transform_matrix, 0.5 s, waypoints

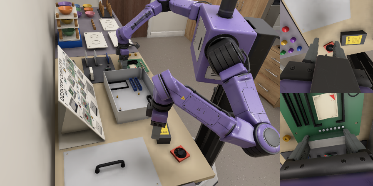R 515 -221 40, 0 0 -100, -41 91 0, 83. L 280 420 170, 0 0 -100, -7 -100 0, 40. Base. Camera 328 928 740, 4 -78 -62, -99 -11 8
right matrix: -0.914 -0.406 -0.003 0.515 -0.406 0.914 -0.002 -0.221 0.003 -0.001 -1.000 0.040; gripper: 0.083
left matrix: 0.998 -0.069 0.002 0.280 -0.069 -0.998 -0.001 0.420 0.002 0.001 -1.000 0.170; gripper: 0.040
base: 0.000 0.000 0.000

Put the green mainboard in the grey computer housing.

right matrix: -0.914 -0.406 -0.002 0.514 -0.406 0.914 -0.002 -0.221 0.003 -0.001 -1.000 0.083; gripper: 0.073
left matrix: 0.998 -0.070 0.001 0.280 -0.070 -0.998 -0.003 0.420 0.002 0.003 -1.000 0.170
